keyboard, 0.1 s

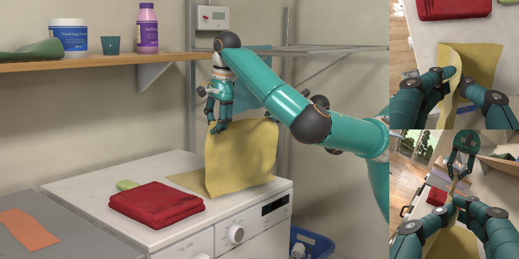R 242 254 1267, -79 5 -61, -53 -54 66, 0, tips 0 -6 146, 12 6 147, -12 7 148. L 56 259 1130, -12 98 17, -60 -21 77, 0, tips 0 5 147, 12 -5 147, -12 -4 148. Camera 1317, 0 23 97, 100 0 0

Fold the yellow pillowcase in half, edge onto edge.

R> d10 r1 s12 i2 q1 j1 L> d10 r1 s12 i1 j1
